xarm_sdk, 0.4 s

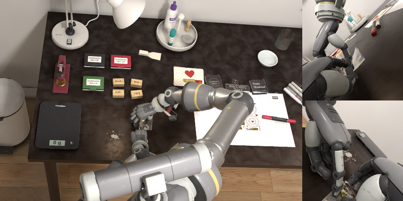R 529 -376 775, 8 13 -99, 52 84 15, 22, tips 13 23 104, 18 57 106, 3 57 105, -11 57 103, -23 59 92. L 479 -335 754, 24 -25 -94, -65 68 -34, 0, tips 27 -65 80, 24 -90 103, 5 -33 54, -8 -32 50, -18 -32 46. Camera -20 426 2360, 31 -48 -82, -72 -68 12
right.set_servo_cartesian([529.2, -376.0, 775.0, 171.3, 0.1, 148.0])
right.set_gripper_position(230)
right.move_thumb(13.2, 22.7, 104.2)
right.move_index(17.8, 57.3, 105.6)
right.move_middle(3.2, 57.0, 105.2)
right.move_ring(-10.7, 57.2, 102.6)
right.move_little(-23.4, 59.1, 91.9)
left.set_servo_cartesian([479.4, -334.9, 753.5, -159.9, 0.1, -136.0])
left.set_gripper_position(0)
left.move_thumb(27.3, -65.5, 79.6)
left.move_index(24.1, -90.0, 102.9)
left.move_middle(4.6, -33.4, 53.6)
left.move_ring(-8.4, -31.9, 49.6)
left.move_little(-18.4, -31.7, 45.6)

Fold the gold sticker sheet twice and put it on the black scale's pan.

right.set_servo_cartesian([528.8, -375.9, 771.0, 171.2, 0.0, 148.0])
right.set_gripper_position(281)
right.move_thumb(11.3, 17.8, 105.1)
right.move_index(17.8, 56.8, 105.5)
right.move_middle(3.2, 56.5, 105.2)
right.move_ring(-10.7, 57.2, 102.5)
right.move_little(-23.4, 58.7, 91.9)
left.set_servo_cartesian([491.1, -325.8, 752.2, -160.0, 0.1, -136.1])
left.move_thumb(27.3, -65.7, 79.3)
left.move_index(24.0, -92.3, 102.2)
left.move_middle(4.1, -33.3, 53.5)
left.move_ring(-8.4, -32.0, 49.4)
left.move_little(-18.5, -31.1, 46.2)
